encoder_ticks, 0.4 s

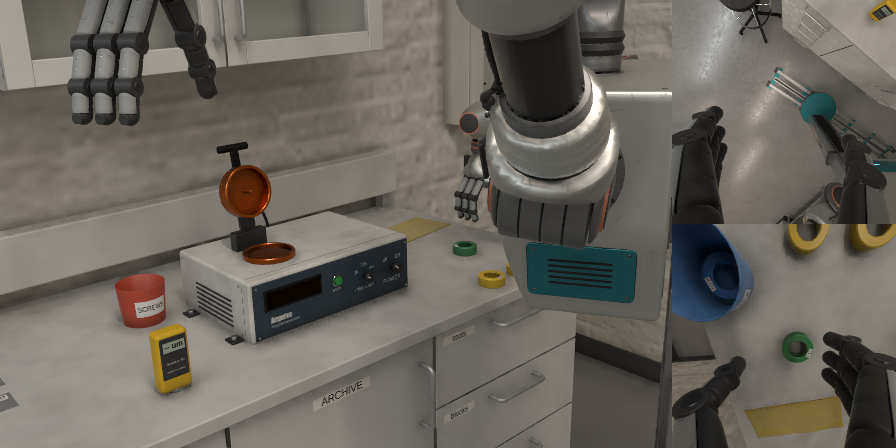R joints 82 98 -99 91 91 -73 -68, 349 -772 118, 1 0 -100, 49 87 0, 86, tips 0 -53 145, 23 51 146, 0 51 147, -23 51 147. L joints 6 133 9 90 -46 103 -84, 383 453 568, 0 0 -100, 0 -100 0, 126, tips 0 76 145, 23 -74 147, 0 -74 147, -23 -74 147. Torso joints 829. Base. Camera -13 994 639, 38 -88 -29, -92 -38 -5
2984,3167,922,3083,3081,1219,1270,86,0,-53,145,23,51,146,0,51,147,-23,51,147,2120,3561,2152,3073,1525,3219,1097,126,0,76,145,23,-74,147,0,-74,147,-23,-74,147,829,0,0,2048

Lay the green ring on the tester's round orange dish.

2956,3108,899,3043,3084,1276,1290,87,0,-53,145,23,51,146,0,52,147,-23,51,146,2122,3561,2151,3074,1525,3219,1098,126,0,76,145,23,-74,147,0,-74,147,-23,-74,147,829,0,0,2048
